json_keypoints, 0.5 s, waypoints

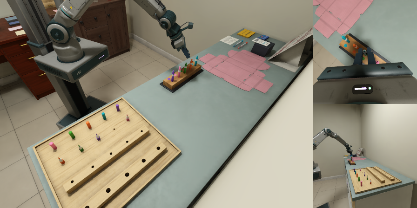R 722 267 166, 53 22 -82, 39 -92 0, 13. Camera 942 -566 657, -30 61 -73, 89 46 2
{"arm": {"points": [659.0, 239.8, 264.8, 715.5, 281.8, 166.3, 728.5, 251.6, 166.3]}}

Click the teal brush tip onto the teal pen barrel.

{"arm": {"points": [690.5, 338.6, 250.9, 746.1, 380.5, 152.6, 755.8, 362.6, 152.6]}}
